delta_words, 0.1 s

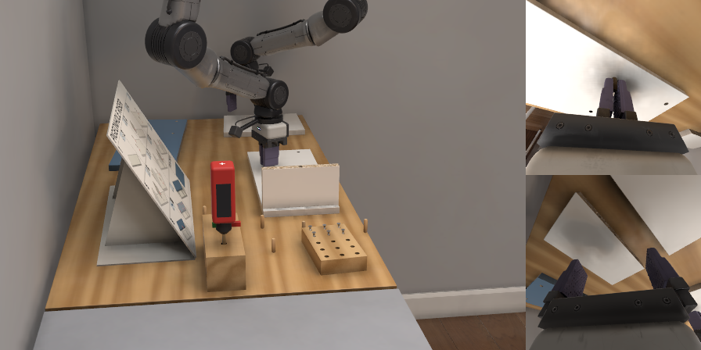R -53 635 2217, 0 100 0, 88 0 -47, 94. L 8 658 1830, 0 100 0, -44 0 90, 6. Base. Camera 1477, 0 36 93, 100 1 0

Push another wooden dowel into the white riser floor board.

R right 0 L open 10 B500500500
